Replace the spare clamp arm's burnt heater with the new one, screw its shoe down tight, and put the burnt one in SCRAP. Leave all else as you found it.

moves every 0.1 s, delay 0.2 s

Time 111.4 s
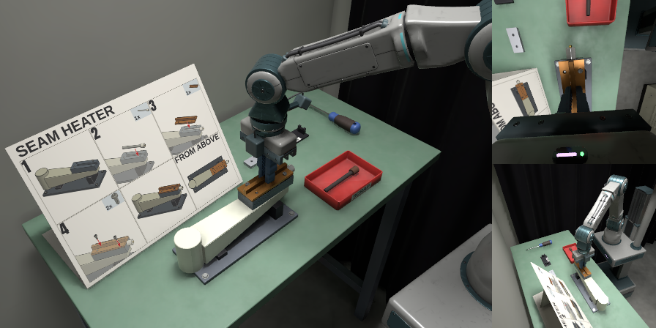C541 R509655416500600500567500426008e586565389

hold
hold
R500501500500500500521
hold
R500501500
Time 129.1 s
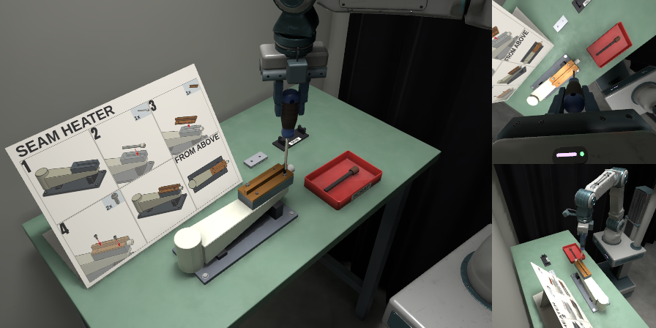C541 R519617420500600500600500499031e601560389

R499504500500559500500
R499504500500559500500
R499504500500556500500
R500504500500536501500
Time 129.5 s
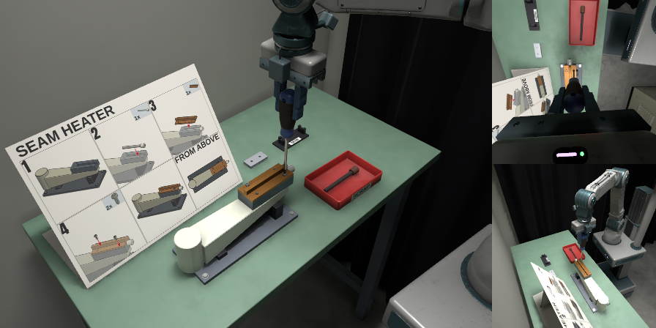C541 R518617420500600500564500423031e600560388

R500504500500514500500
hold
R499504500
R499504500500502500500
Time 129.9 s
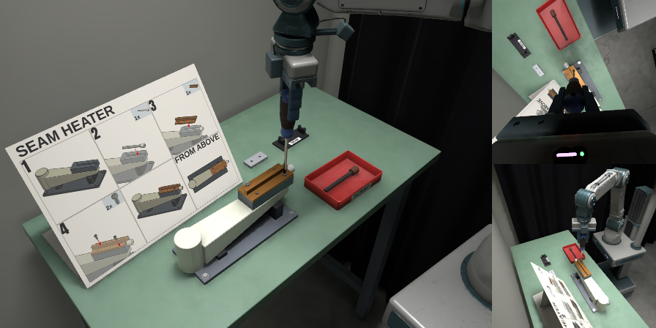C541 R518617420500600500526500404031e600560387

R500501500500513500500
R500498500500518500500
R500497500500492500500
R500497500500460500500
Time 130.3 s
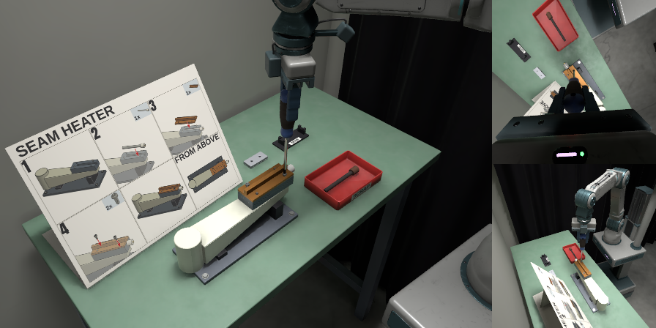C541 R518617420500600500515500401031e600560387

R500499500500443500500
R500500500500439500500
R501499500500439500500
R501499500500439500500
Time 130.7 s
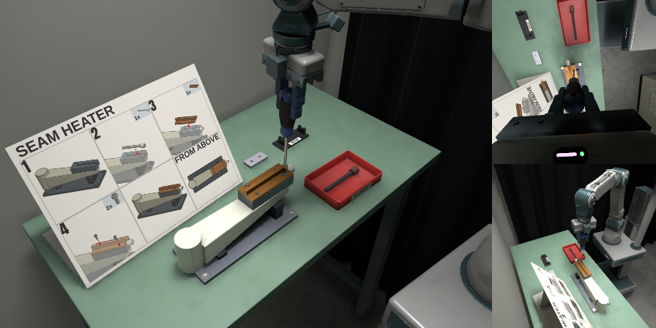C541 R518616420500600500566500425031e600560388

R501499500500439500500
R500500500500439500500
R500500500500439500500
R500500500500439500500
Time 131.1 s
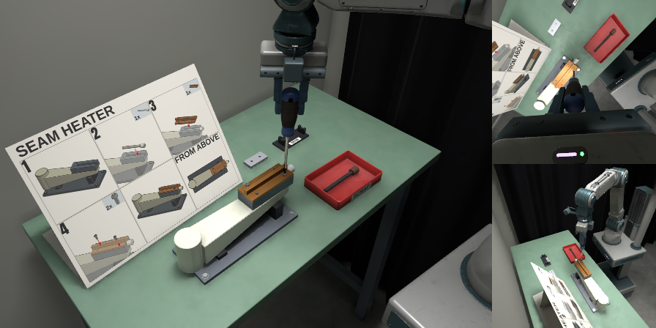C541 R519616420499600500600501505031e601559389

R500499500500439500500
R500499500500439500500
R500500501500440500500
R500500500500439500500
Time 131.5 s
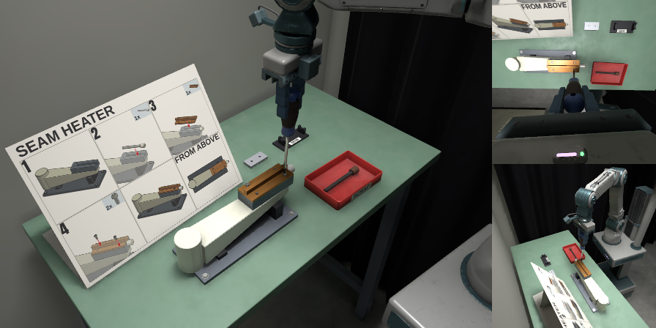C541 R518616420499600500559501581031e601560390

R501500500500439500500
R501499500501439500500
R500500501501439500500
R499500500500439500500
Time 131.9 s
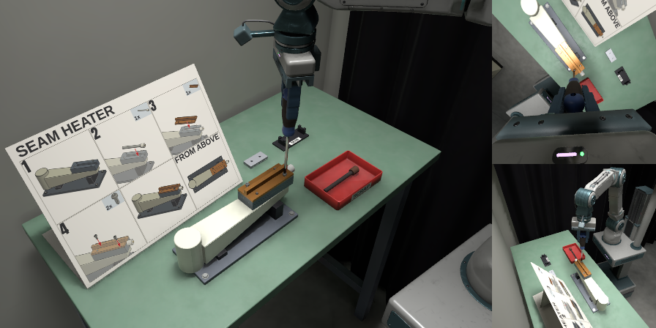C541 R518616420500600499474501597031e602560392

R499500500500439500500
R500499500500439500500
R500500501500439500500
R500501501500441500500
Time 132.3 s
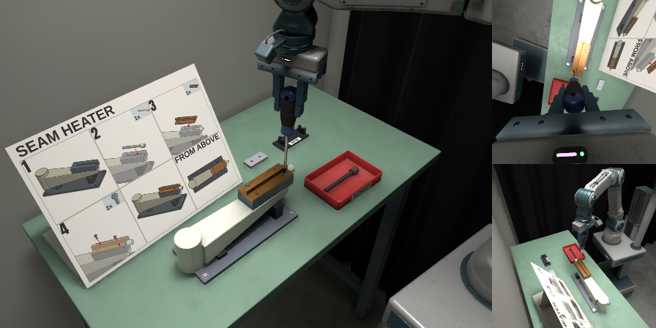C541 R518616420500600500408500540031e602560394

R500504500500451500500
R501506500500469500500
R500505501500506500500
R500505501500540500500
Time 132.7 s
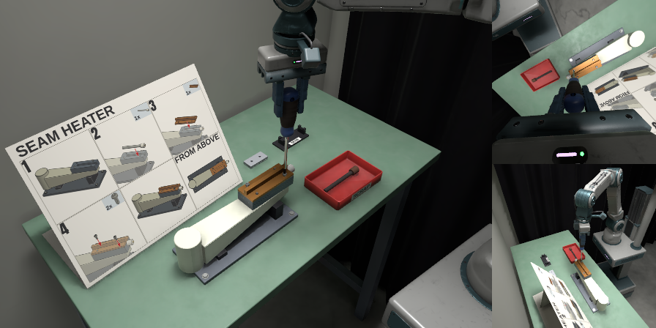C541 R518617420500600500406500465031e603560396

R500504500500558500500
R500504500500562500500
R500504500500562500500
R500504500500562500500
